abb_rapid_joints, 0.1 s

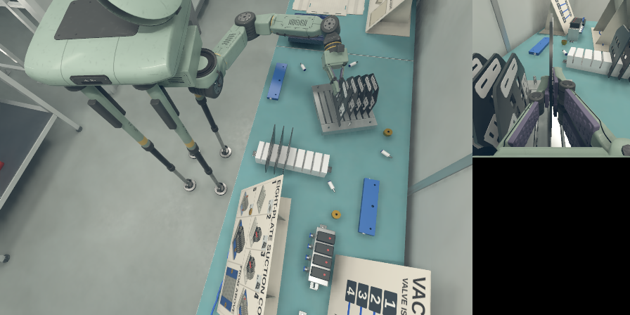R joints -74 83 81 98 31 65 69, 732 -4 132, 12 -94 -31, -99 -13 0, 2. Torso joints 617. Base. Camera 501 -627 947, -15 37 -91, 99 8 -13
MoveAbsJ [-73.6,82.9,80.5,97.6,31.2,65.2,69.1], vmax, fine, tool0;
g_MoveTo 2.3;
Set_torso [617.3];
Set_base [0.0,0.0,0.0];

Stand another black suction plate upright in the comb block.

MoveAbsJ [-73.6,80.5,80.3,93.2,30.8,67.7,71.7], vmax, fine, tool0;
g_MoveTo 0.0;
Set_base [-0.1,-0.1,0.0];
